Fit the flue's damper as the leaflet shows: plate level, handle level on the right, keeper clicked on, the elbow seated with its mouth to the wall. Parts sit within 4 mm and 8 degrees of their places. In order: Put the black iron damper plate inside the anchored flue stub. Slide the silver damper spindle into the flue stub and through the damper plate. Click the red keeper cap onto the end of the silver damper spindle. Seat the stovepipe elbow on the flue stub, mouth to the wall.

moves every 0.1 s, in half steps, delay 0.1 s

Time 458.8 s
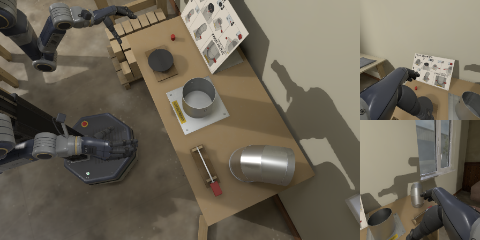C572 R447703304558564550579469447096t515488623i521606624m504606625r487607622l472604602e325707275 L445701413561577481455513412096t515512623i521394624m504394625r487393622l472396602e352727396

R497500500 L497500500
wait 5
R498498501
hold
R497498500
hold
hold
hold
B504500500
B515501500
L503500500 B529501500
B541502499
B548502499
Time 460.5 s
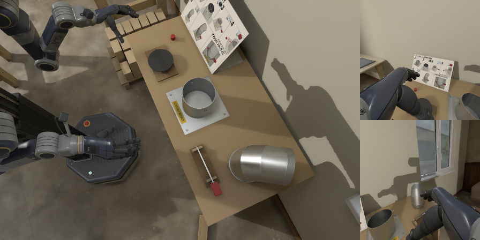C572 R452702305559564550579469447096t515488623i521606624m504606625r487607622l472604602e332707276 L449700413561577481455514412096t515512623i521394624m504394625r487393622l472396602e358727397

B549502499
B545502500
B536502500
B524501500
hold
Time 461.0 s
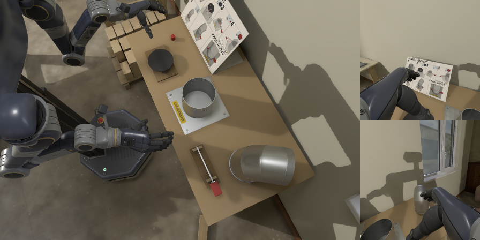C572 R479704311558565550579470447096t515488623i521606624m504606625r487607622l472604602e355707281 L477701419560577480455513412096t515512623i521394624m504394625r487393622l472396602e382727402

hold
hold
hold
L507502503
hold
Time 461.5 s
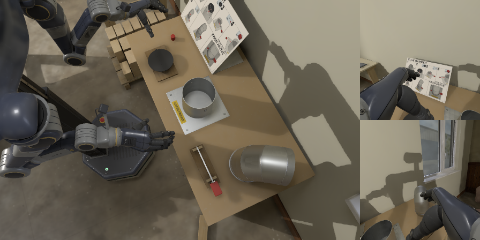C572 R479703311558564550579469447096t515488623i521606624m504606625r487607622l472604602e358707282 L476701419561577481455514412096t515512623i521394624m504394625r487393622l472396602e384727403

hold
hold
hold
hold
R497508500e500510500 L497508500e500508500
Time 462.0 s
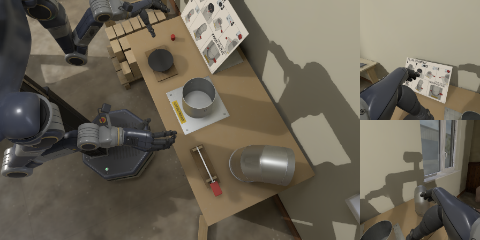C572 R480703311558564550579469447096t515488623i521606624m504606625r487607622l472604602e358707282 L477701420561577481455514412096t515512623i521394624m504394625r487393622l472396602e385727403

R500524500e500524500 L500522500e500522500
R500538500e500536500 L500536500e500536500
R498546501e497538500 L500548500e492540499
R497550500e496538501 L498550501e489542498
R497546500e497540502 L497544500e493540497
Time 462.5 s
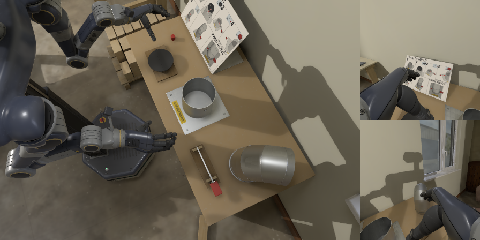C572 R480713311558564550579469447096t515488623i521606624m504606625r487607622l472604602e357716282 L477710420561577481455513412096t515512623i521394624m504394625r487393622l472396602e383736403

R497542500e498540501 L497542500e497540500
R498540501e500540500 L498542501e497540500
R500538500e502542499 L498538501e500540500
R500536500e502542499 L497536500e503540500
R497534500e502542499 L497534500e508540501
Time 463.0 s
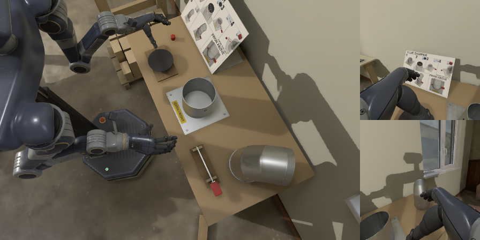C572 R480723311558564550579469447096t515488623i521606624m504606625r487607622l472604602e357725282 L477721420561577480455513412096t515512623i521394624m504394625r487393622l472396602e382745402

R497526500e506546498 L498526501e520542503
hold
hold
hold
hold
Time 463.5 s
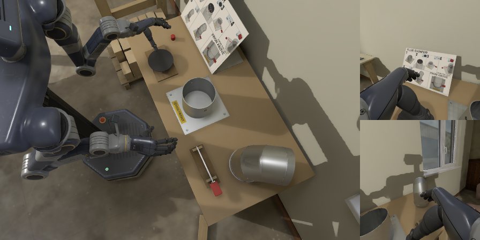C572 R480729311558564550579469447096t515488623i521606624m504606625r487607622l472604602e358733282 L477726420561577481455514412096t515512623i521394624m504394625r487393622l472396602e385752403

hold
hold
L502500496500502500500
L508498487497506500500
L517496476496510498500
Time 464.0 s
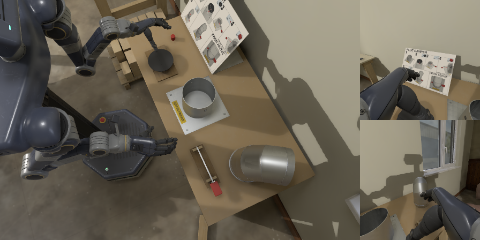C572 R480729311558564550579469447096t515488623i521606624m504606625r487607622l472604602e358733282 L478726419560577480454513412096t515512623i521394624m504394625r487393622l472396602e385752403

L528494463494516499500
L538490451493522497500
L543486440493528497500e546498519
L544482431493534497500e554494528
L544482424494538499500e559490531
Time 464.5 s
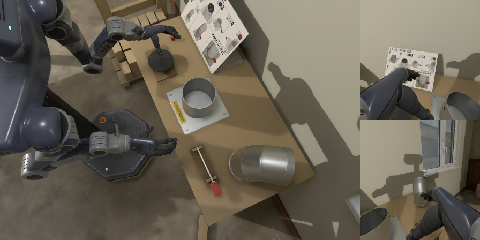C572 R480729311558564550579469447096t515488623i521606624m504606625r487607622l472604602e358733282 L489723403555574461434509425096t515512623i521394624m504394625r487393622l472396602e397752407

L542482418498542501500e564484538
L536482420502544503500e567478546
L527488424506546508500e568470554
L518500433511546512500e565464564
L509512447513546515500e558456571
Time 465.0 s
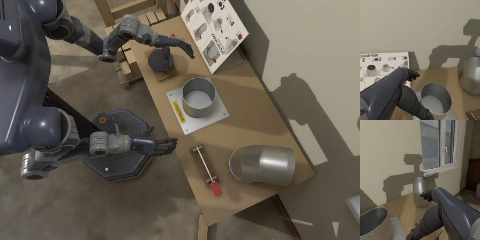C572 R480729311558564550579469447096t515488623i521606624m504606625r487607622l472604602e358733282 L498721382529579446409506459096t515512623i521394624m504394625r487393622l472396602e415744421

L500524466517542520500e551448579
L494536487521538527500e545438584
L485546510523532533500e536430585
L480552534524526537500e524424586
L475554557523518540500e513420584
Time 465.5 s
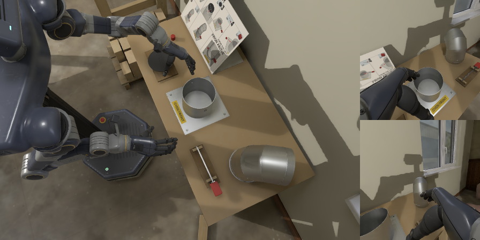C572 R480729311558564550579469447096t515488623i521606624m504606625r487607622l472604602e358733282 L494732381489591459402484491096t515512623i521394624m504394625r487393622l472396602e426727443

L470552575522510541500e502418579
L467546588520504542500e495416572
L462538596517498542500e489418564
L462530598515494538500e483420556
L462520596513490535500e479426547
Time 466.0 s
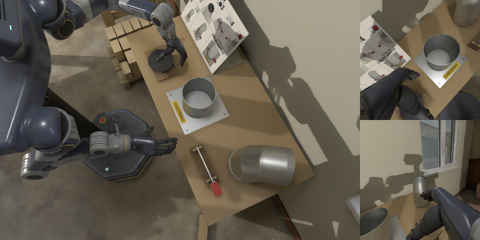C572 R480729311558564550579469447096t515488623i521606624m504606625r487607622l472604602e358733282 L484744403455586474413451488096t515512623i521394624m504394625r487393622l472396602e425709459

L462512588509488530500e478434538
L462506578509486526500e479442530
L469500566506486523500e482450523
L476498552504488517500e484462516
L481498536503492510500e488474511
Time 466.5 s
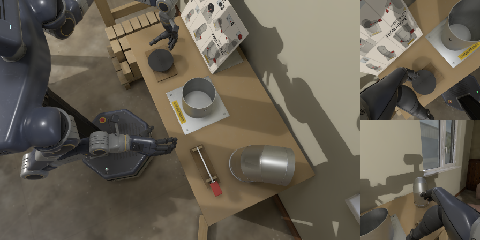C572 R480729311558564550579469447096t515488623i521606624m504606625r487607622l472604602e358733282 L474746426437573473432432474096t515512623i521394624m504394625r487393622l472396602e418690470

L488498521502496506500e496480505
Le497494502
L497498500
hold
hold
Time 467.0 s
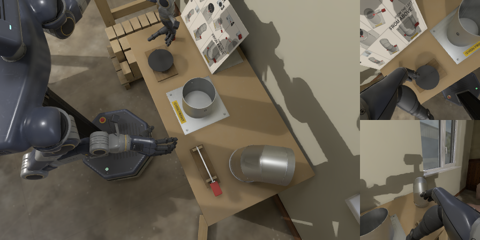C572 R480729311558564550579469447096t515488623i521606624m504606625r487607622l472604602e358733282 L472745429436571472434430472096t515512623i521394624m504394625r487393622l472396602e417688471

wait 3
L498498497
hold
hold
R503512500500500503500 L504506502
R510526503498500504500 L511516505t500496501i500504501m500504500r500504500l500503502
R519546506496498508500 L520532508m500505500r500510500
R526564509492496513500 L529544514t500492501i500508501m500508500r500508500l500506503
